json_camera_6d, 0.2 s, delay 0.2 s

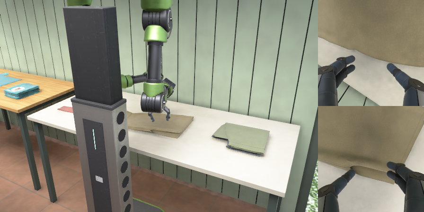R 7 79 1761, 13 82 55, 99 -15 0, 72, tips 0 -45 146, 12 44 147, -12 44 147. L -22 -3 1983, 28 81 51, -96 23 17, 72, tips 0 45 145, 12 -44 147, -12 -44 147. Base. Camera 856, -2 -92 -39
{"right": {"position": [0.007, 0.079, 1.761], "rotation": [-0.080, -0.548, 0.833, 0.989, -0.150, -0.004], "gripper": 0.072, "thumb": [0.000, -0.045, 0.146], "index": [0.012, 0.044, 0.147], "middle": [-0.012, 0.044, 0.147]}, "left": {"position": [-0.022, -0.003, 1.983], "rotation": [-0.019, 0.541, -0.841, -0.959, 0.228, 0.169], "gripper": 0.072, "thumb": [0.000, 0.045, 0.145], "index": [0.012, -0.044, 0.147], "middle": [-0.012, -0.044, 0.147]}, "base": [0.000, 0.000, 0.000]}

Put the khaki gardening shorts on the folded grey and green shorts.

{"right": {"position": [-0.036, 0.090, 1.776], "rotation": [0.216, -0.469, 0.856, 0.974, 0.044, -0.221], "gripper": 0.072, "thumb": [0.000, -0.045, 0.146], "index": [0.012, 0.044, 0.147], "middle": [-0.012, 0.044, 0.147]}, "left": {"position": [-0.001, 0.012, 1.975], "rotation": [-0.263, 0.469, -0.843, -0.953, 0.008, 0.302], "gripper": 0.073, "thumb": [0.000, 0.046, 0.145], "index": [0.012, -0.044, 0.146], "middle": [-0.012, -0.044, 0.147]}, "base": [0.000, 0.000, 0.000]}
